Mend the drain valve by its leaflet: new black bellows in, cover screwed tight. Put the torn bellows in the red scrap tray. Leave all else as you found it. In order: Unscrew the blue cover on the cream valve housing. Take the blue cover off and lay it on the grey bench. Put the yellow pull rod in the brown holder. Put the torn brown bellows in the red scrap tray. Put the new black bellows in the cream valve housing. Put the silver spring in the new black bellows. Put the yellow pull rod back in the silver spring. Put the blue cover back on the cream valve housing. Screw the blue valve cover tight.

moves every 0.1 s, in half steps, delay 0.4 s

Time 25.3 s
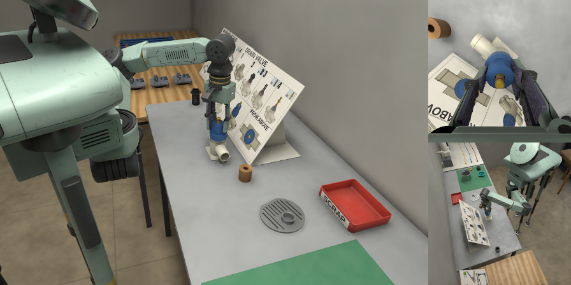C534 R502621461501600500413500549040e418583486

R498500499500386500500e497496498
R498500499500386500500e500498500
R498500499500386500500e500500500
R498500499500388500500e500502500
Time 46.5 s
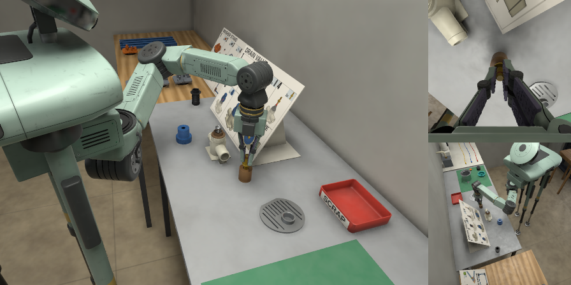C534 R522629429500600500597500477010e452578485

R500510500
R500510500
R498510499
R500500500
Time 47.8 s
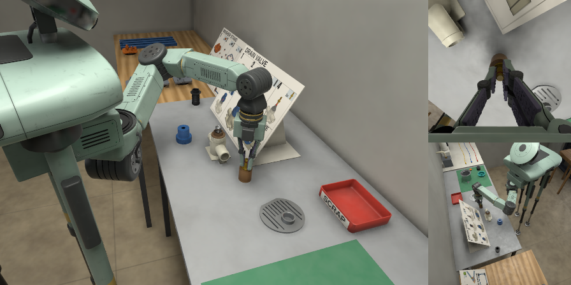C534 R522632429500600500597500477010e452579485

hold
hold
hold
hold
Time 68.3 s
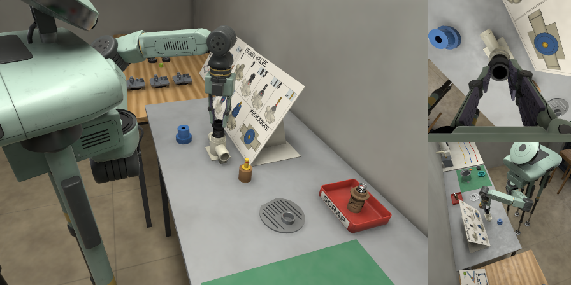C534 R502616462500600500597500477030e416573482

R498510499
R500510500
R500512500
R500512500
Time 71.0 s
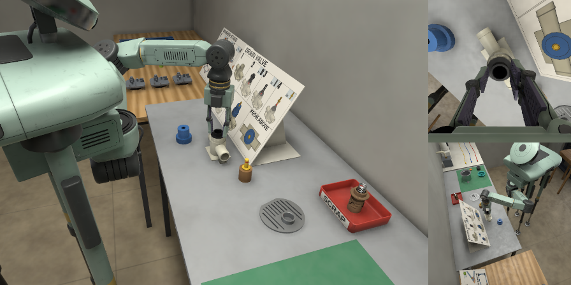C534 R501625461500600500597500477041e415577483

R503472495
R509464482
R521464464
R537466440e562488507
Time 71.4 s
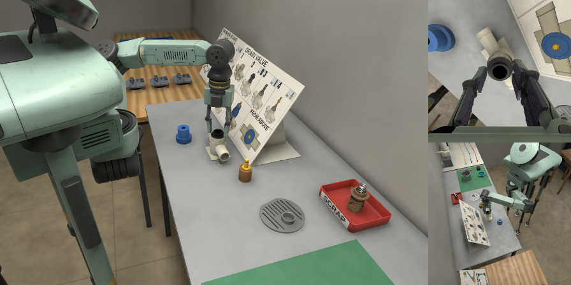C534 R501624461500600500597500477044e415577483

R549470422e584492510
R558476414e596486503
R564480413e609492497
R571484410e620498492
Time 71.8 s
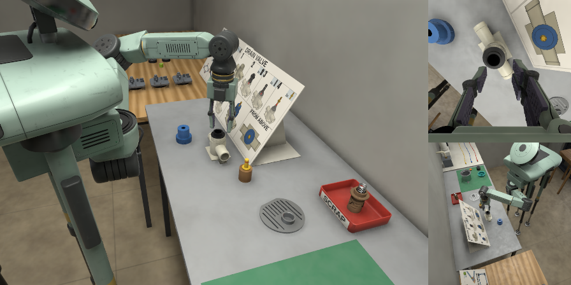C534 R504618458500600500597500477044e418572482

R575490415e620506488
R577492422e615496474
R584492426e613496466
R589492429e614508460
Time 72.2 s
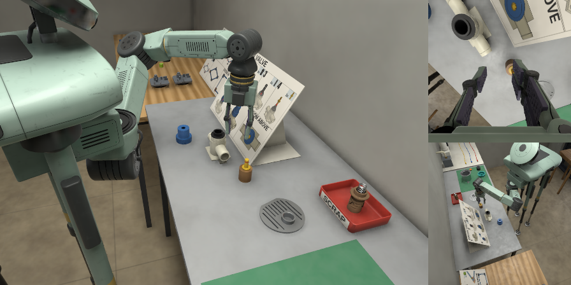C534 R517612438499600500597501477044e439570483

R591494433e609510454
R596498436e598502445
R598500445e587498440
R601502451
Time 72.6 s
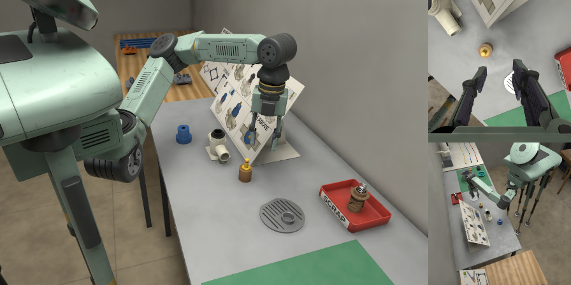C534 R534609421499600500597501477044e463570478

R607502457
R606504462
R606508469
R607512475
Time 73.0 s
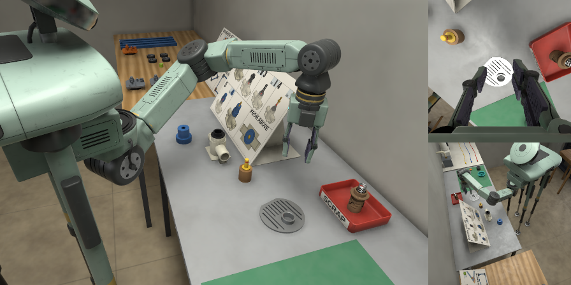C534 R554609408499600500597501477044e485570466

R603514481
R589516489
R568518494
R543522500
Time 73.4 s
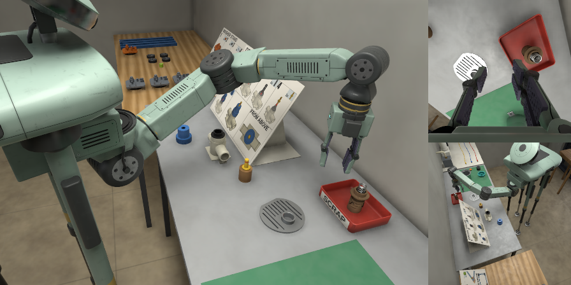C534 R573610401498600500597502477044e502572450

R521522501
R508518505
R502510504
hold
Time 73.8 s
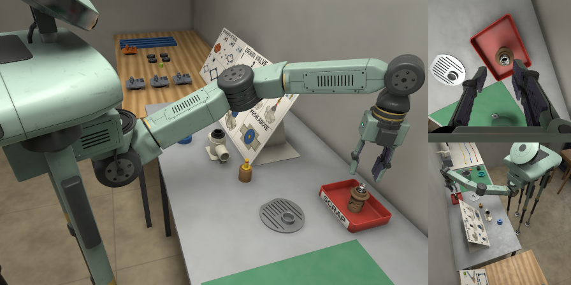C534 R593613397498600500597501477044e513576433

hold
hold
R501510503
R501520503
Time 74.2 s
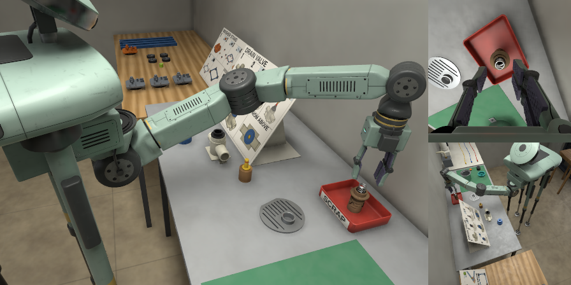C534 R594617397499600500597500477044e515578432

R501530503
R500532500
R500528500
R500520500
R500514500
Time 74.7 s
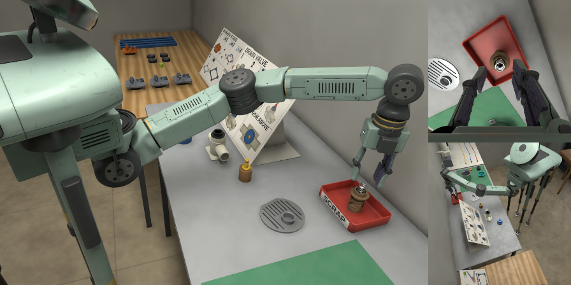C534 R594618397500600500597500477044e514579433

R500508500
R500504500
hold
hold
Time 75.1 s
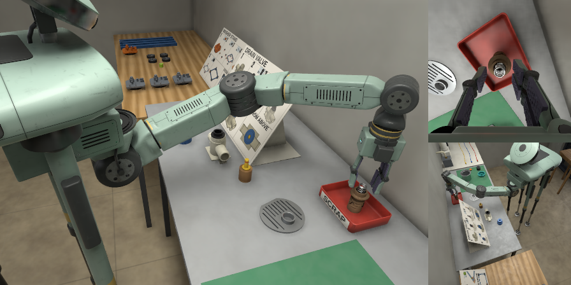C534 R594624397500600500597500477044e515582435

R500500500500500500471
hold
hold
hold
hold
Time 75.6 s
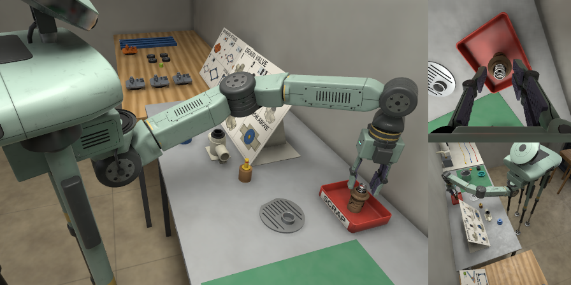C534 R594625398500600500597500477044e515582435

hold
R500500500500500500493
hold
R500498500
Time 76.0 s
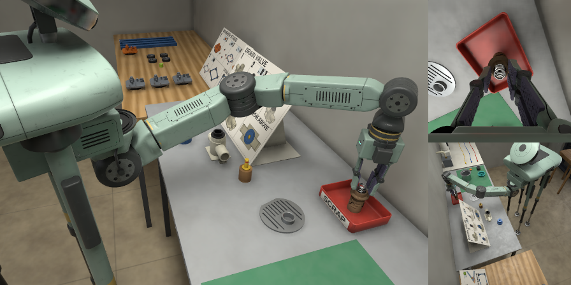C534 R594625398500600500597500477024e515582435

R500486500
R500470500
R500450500
R502438501
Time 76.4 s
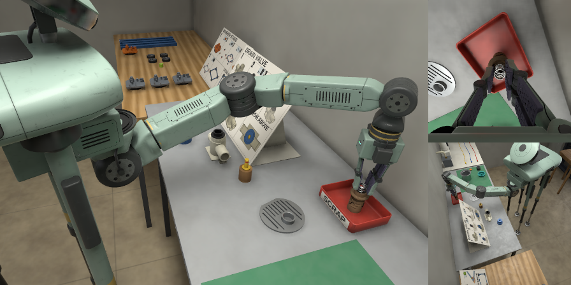C534 R594626398500600500597500477019e515582435

R503432499
R500436500
R492444502
R481454507
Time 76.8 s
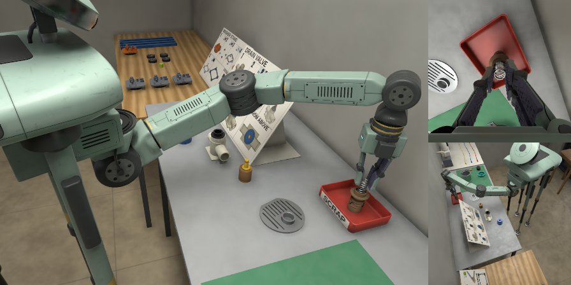C534 R595620398500600500597500477019e514580433

R457464518
R432472527
R411476538
R401480543
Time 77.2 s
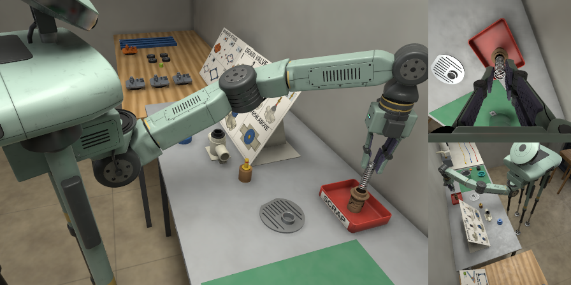C534 R594606398500600500597500477019e514574428

R397484548e428486592
R398488550
R398492553
R397494555
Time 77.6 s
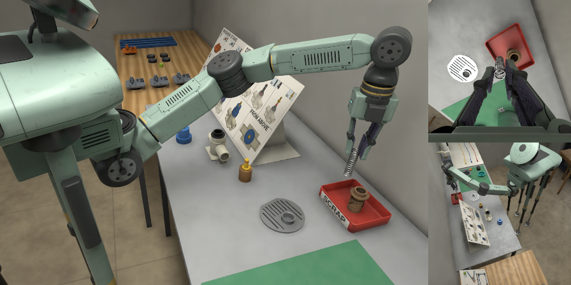C534 R582600403501600500597499477019e505569441

R400494559
R403494561
R405498565e412514557
R407500566e412522555
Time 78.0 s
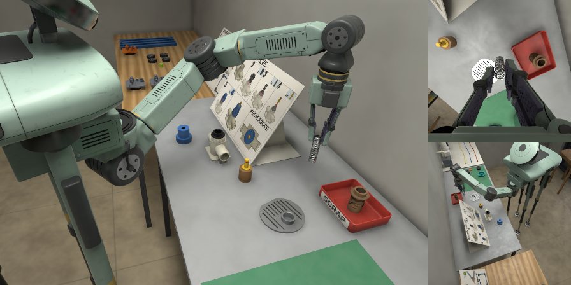C534 R561597413501600500597499477019e489566460

R408502571e411524549
R411504574e408526543
R415506576e409530536
R416506577e407530530
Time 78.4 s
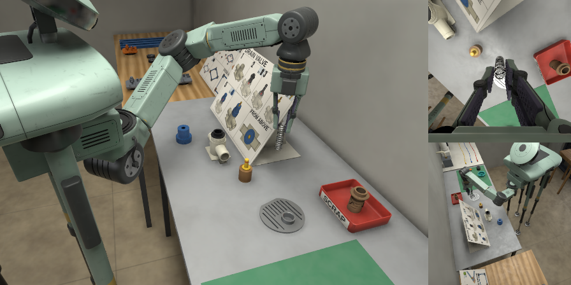C534 R540596426501600500597499477019e470566473

R417508580e391514517
R424510577e393508507
R436514568e402498496
R450518555e423500493
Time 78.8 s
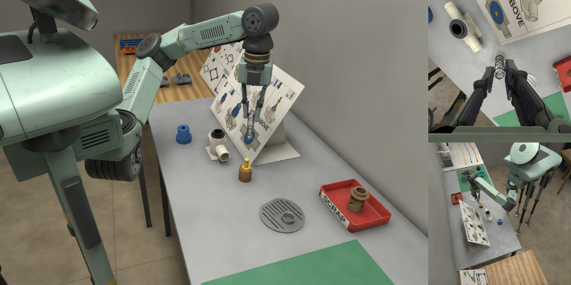C534 R522597441501600500597499477019e450572483

R469520532
R486522515
R496520507
R499512502
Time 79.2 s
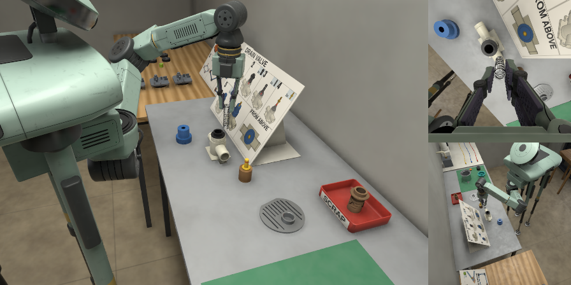C534 R506599457500600500597500477019e428574485

R500506500
R500502500
hold
hold
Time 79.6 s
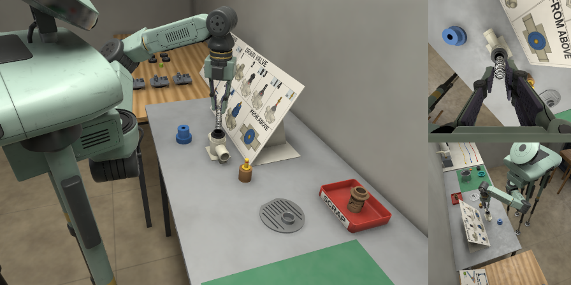C534 R502603461500600500597500477019e422576485

R500502500
R499506502
R499508502
R500510500
R500510500
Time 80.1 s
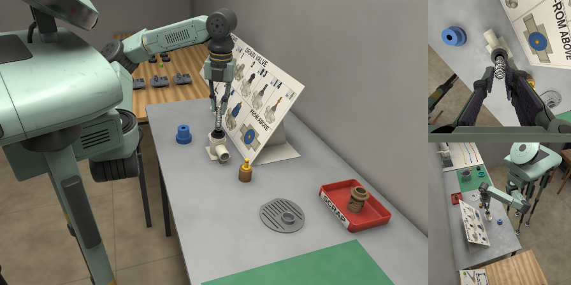C534 R502604461500600500597500477019e421577485

R500512500
R500510500
R500510500
R500512500
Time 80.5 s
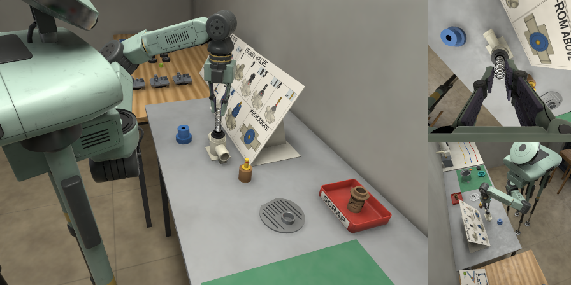C534 R501605462500600500597500477019e421578485

R500512500
R500510500
R500510500e493494496
R500510500e487486491
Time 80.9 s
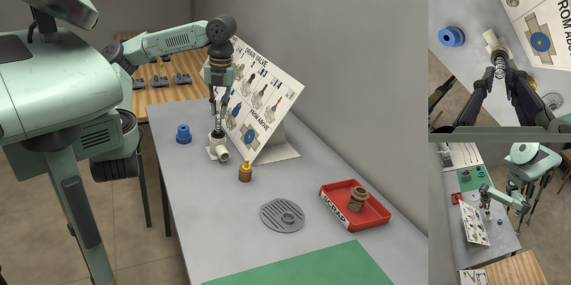C534 R501608461500600500597500477019e421579485

R500510500e488482490
R500510500e490488493
R500510500
R500510500
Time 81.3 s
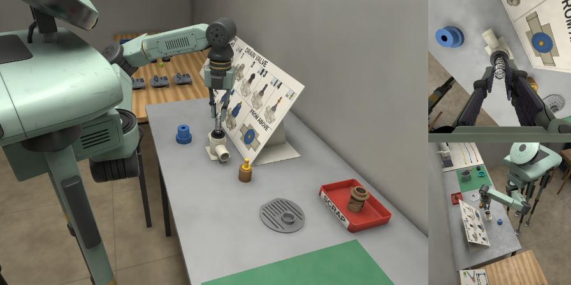C534 R501611462500600500597500477019e420579485

R500512500
R500512500
R500510500
R498510499
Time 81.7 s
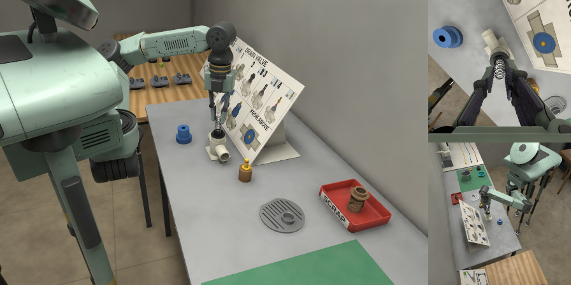C534 R501613461500600500597500477019e418577484

R498512499
R500512500
R500510500
R500510500
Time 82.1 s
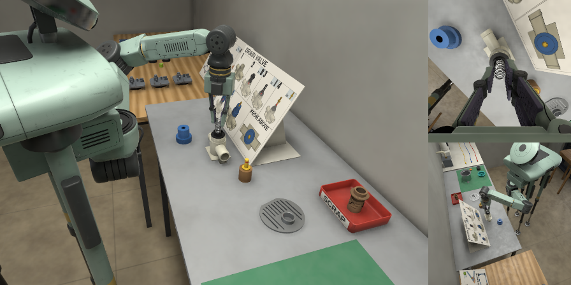C534 R501615462500600500597500477019e418578484

R500512500
R500512500
R500510500
R500510500
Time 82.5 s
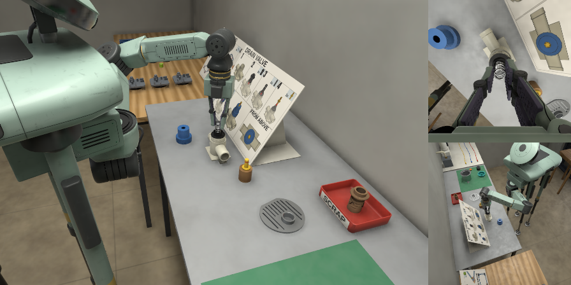C534 R501618461500600500597500477019e417579485

R500510500
R500512500
R500512500
R500508500
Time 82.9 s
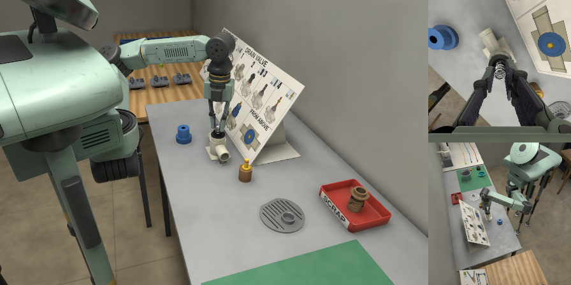C534 R501620461500600500597500477019e417580485

R500500500
hold
hold
hold
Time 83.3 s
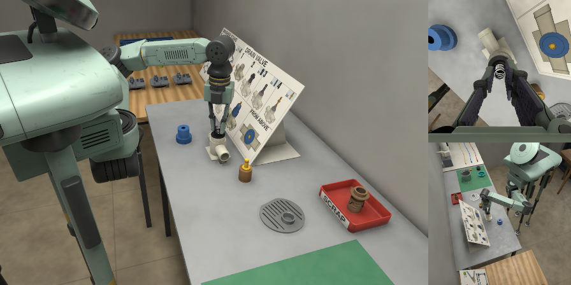C534 R501622461500600500597500477019e417581485

hold
hold
R500500500500500500519
hold
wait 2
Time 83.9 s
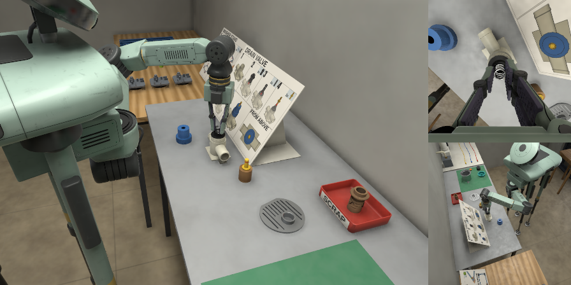C534 R501622461500600500597500477019e417580485

hold
hold
R500494500
R500482500
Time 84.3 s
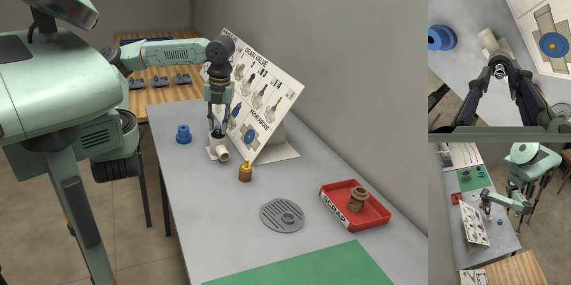C534 R501622461500600500597500477034e417580485

R502470497
R507466493
R517470478
R529478455
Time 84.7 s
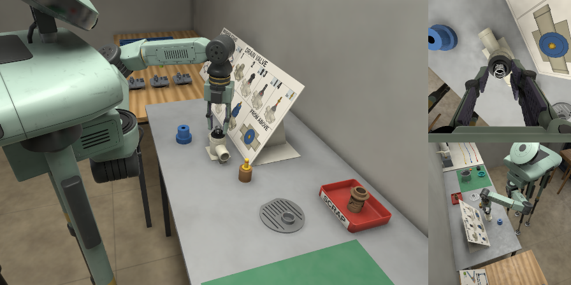C534 R501621461500600500597500477038e417580485

R543486435
R552498420e574472496
R559508410e598496504
R560520408e603506503
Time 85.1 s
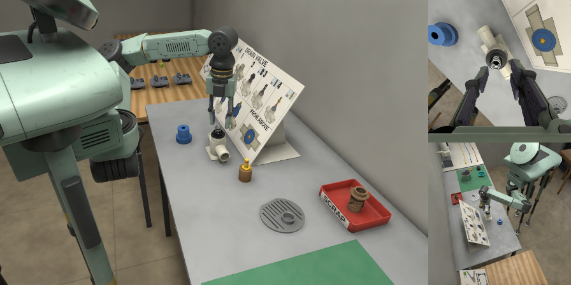C534 R504614458500600500597500477038e419576484

R552530420e587500495
R541542434e577518500
R526548457e558540509
R512554482e532544514
